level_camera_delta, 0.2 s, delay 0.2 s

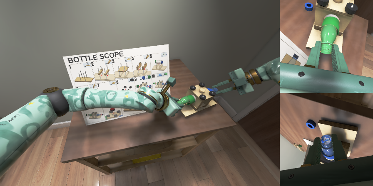R 395 392 380, -64 74 19, 35 50 -79, 23. L 178 391 291, 75 56 35, 42 0 -91, 23. Base. Head 3 48. Camera 1222, 0 74 67, 100 0 0

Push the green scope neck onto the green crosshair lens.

R498500500500500500496 L504500500500500500496 B500500500
